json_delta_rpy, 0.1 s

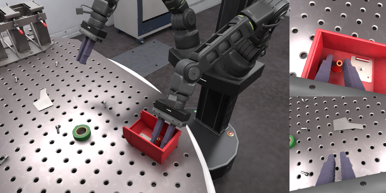R 690 -200 1095, 59 0 -81, 0 -100 0, 14. L 698 243 973, 56 8 -83, 15 -99 0, 26. Camera 1053 567 1600, -51 -56 -65, -73 68 0

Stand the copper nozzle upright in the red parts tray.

{"left": {"rotation": {"roll": 0.2, "pitch": 0.2, "yaw": 0.0}, "grip": 0.18}}
